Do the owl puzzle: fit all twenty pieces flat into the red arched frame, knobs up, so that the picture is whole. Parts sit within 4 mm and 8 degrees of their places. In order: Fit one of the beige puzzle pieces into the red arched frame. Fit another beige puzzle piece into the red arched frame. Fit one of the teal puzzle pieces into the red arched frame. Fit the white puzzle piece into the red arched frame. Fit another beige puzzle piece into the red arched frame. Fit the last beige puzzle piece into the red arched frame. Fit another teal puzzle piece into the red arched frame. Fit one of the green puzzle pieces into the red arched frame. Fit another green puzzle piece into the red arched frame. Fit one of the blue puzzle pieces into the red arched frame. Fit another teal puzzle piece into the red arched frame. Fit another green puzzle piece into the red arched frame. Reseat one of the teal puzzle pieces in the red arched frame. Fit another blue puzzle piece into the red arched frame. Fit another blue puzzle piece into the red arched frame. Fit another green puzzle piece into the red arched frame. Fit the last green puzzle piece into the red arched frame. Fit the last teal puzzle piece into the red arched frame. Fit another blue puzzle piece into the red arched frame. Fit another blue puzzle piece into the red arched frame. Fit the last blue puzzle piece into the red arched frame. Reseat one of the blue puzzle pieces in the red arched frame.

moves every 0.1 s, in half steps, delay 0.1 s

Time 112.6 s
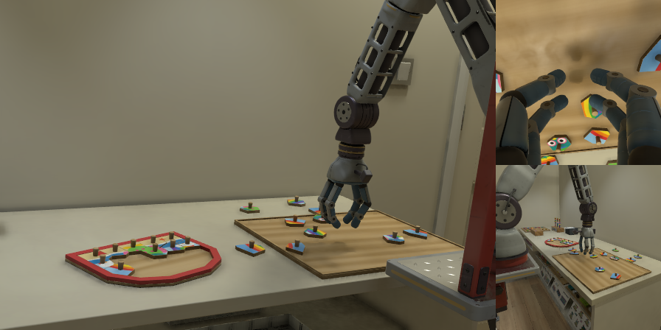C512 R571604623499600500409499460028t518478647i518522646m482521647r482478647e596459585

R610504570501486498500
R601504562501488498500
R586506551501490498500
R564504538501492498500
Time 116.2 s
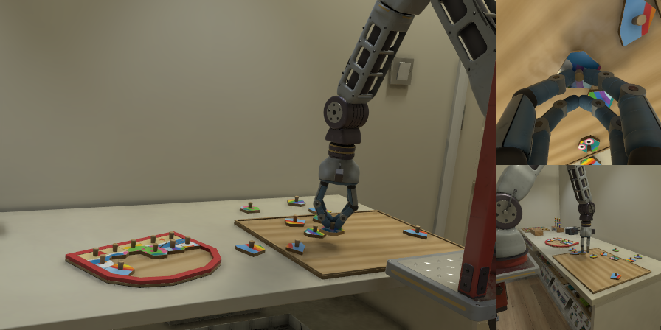C512 R554604614501600500402501521006t518490646i518512646m482506646r482495646e586460579

R379494426500560500500
R376498427500560500500
R378498428499560502500
R383498426499560502500
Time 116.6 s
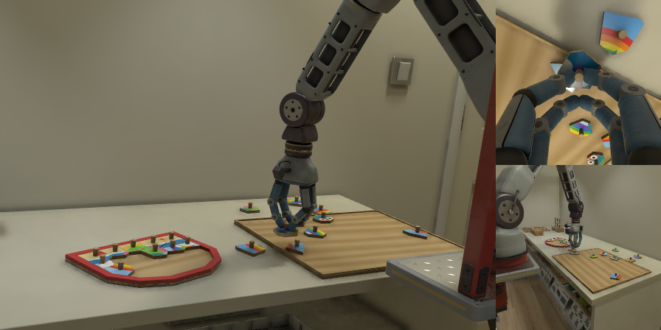C512 R528603599501600501420501560006t518490646i518512646m482506646r482495646e573463569

R383500426499560502500
R381502425499560502500
R382502424501560503500
R382498424501560503500
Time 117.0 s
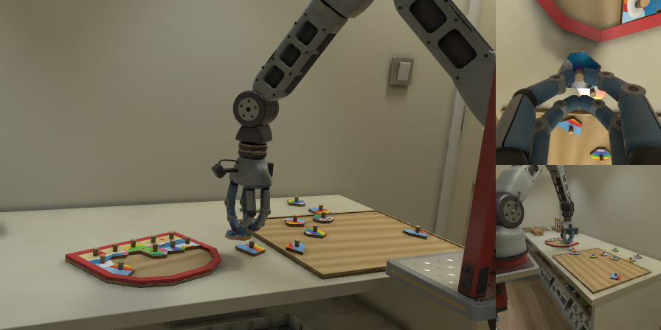C512 R504603583501600500453500588006t518490646i518512646m482506646r482495646e561469560

R380498427499560502500
R379498433499560502500
R376502434499558502500
R377504432499558502500
